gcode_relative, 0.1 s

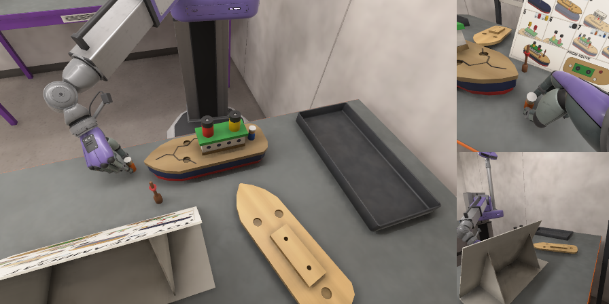R 680 -285 24, -6 42 -91, 99 13 0, 1, tips 15 32 122, 16 63 122, 7 33 70, -8 28 64, -17 31 56. Base. Camera 1102 -80 574, -61 11 -79, 17 99 1

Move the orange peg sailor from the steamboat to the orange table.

G91 G1 X0.0 Y0.0 Z0.0 A0.0 B0.0 C0.0 S1.5
M100 (little) 0.9 0.0 0.8
